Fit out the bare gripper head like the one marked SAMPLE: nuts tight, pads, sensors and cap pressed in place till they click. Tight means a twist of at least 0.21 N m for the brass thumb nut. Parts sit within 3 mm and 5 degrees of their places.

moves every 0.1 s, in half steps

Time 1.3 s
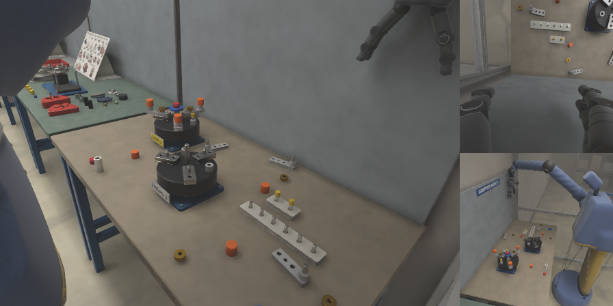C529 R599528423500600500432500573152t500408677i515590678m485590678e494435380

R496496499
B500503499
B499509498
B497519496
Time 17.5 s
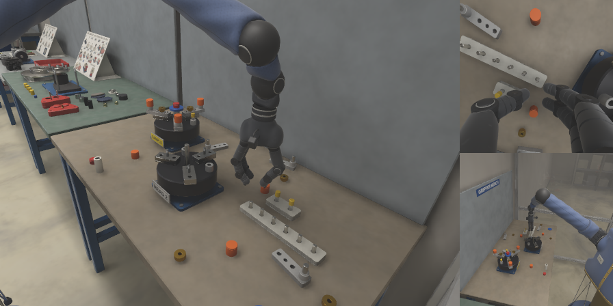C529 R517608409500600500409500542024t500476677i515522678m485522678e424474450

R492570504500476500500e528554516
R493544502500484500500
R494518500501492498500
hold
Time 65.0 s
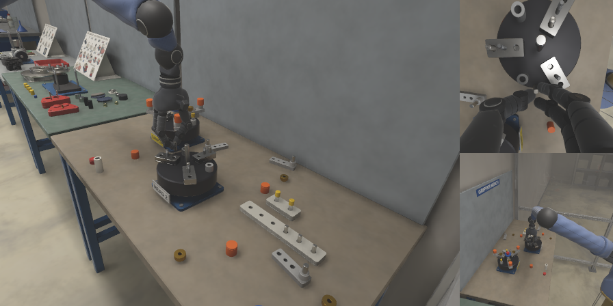C529 R453602449500600499420499440000t500487676i515511678m485506676e358478494

R461466462492510504500
R458488457490512505500
R469508466493508505500
R483516480495504503500
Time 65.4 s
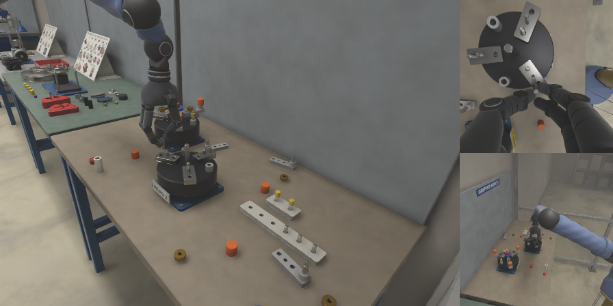C529 R446598442497600494416494446000t500487676i515511678m485506676e354477495

R492512491e510510501
hold
hold
hold
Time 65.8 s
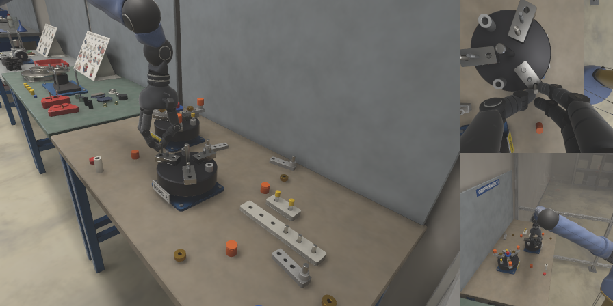C529 R445600441496600492416493446000t500487676i515511678m485506676e354478496

R498504499
R498512499
R498514499
R498510499
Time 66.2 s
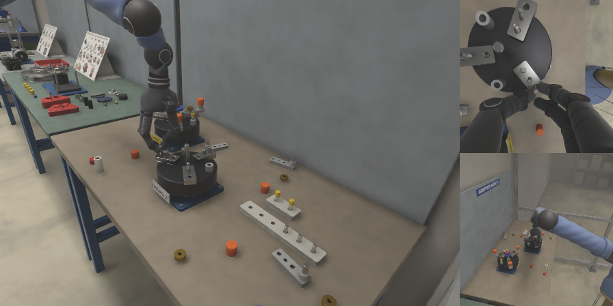C529 R445603441496600492416492446000t500487676i515511678m485506676e355479496

R498504499
hold
hold
R497502497t500502499i500496499
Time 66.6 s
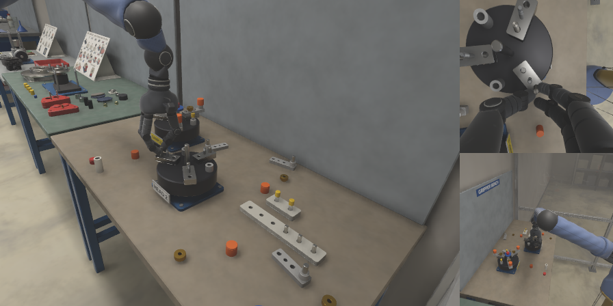C529 R445604441496600492416492447000t500487676i515511678m485506676e355480496

R497508497t500501500i500499500
R498508499t500499500i500501500m500501500
R498504499t500497500i500502499m500503500
R497500497t500495500i500503499m500504500
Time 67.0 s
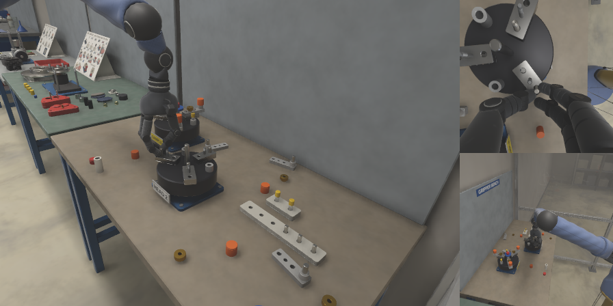C529 R445605441496600492416493446000t500488675i515513679m485507676e356480497

R497494497t500494501i500504499m500505500
R498482499t500491502i500506500m500509501
R498468499i500504500
R498450496t500497500m500507501
